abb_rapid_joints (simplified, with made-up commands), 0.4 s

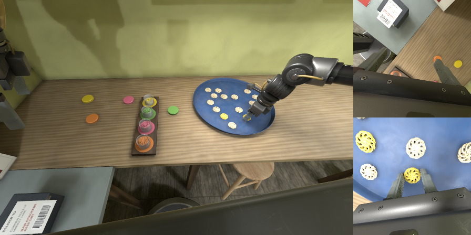R joints 101 63 -115 106 -64 0 -86, 491 -430 20, 14 10 -98, 61 -79 0, 39. L joints 156 25 -133 122 -77 49 93, 383 305 327, -11 28 -95, 93 36 0, 110. Torso joints 654. Base. Head -9 52. Camera 125 -12 543, 61 -9 -78, -15 -99 0
T_ROB_R: MoveAbsJ [101.3,63.2,-115.2,106.2,-64.1,-0.4,-85.7], v10, fine, tool0;
T_ROB_R: g_MoveTo 38.9;
T_ROB_L: MoveAbsJ [156.1,24.6,-132.8,121.7,-77.0,49.0,92.6], v10, fine, tool0;
T_ROB_L: g_MoveTo 110.0;
Set_torso [654.0];
Set_base [0.0,0.0,0.0];
Set_head [-8.7,51.6];

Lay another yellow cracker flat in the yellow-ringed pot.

T_ROB_R: MoveAbsJ [103.2,63.3,-114.4,107.2,-66.3,0.7,-84.7], v40, fine, tool0;
T_ROB_R: g_MoveTo 36.5;
T_ROB_L: MoveAbsJ [156.2,24.7,-132.8,121.7,-77.0,49.0,92.6], v10, fine, tool0;
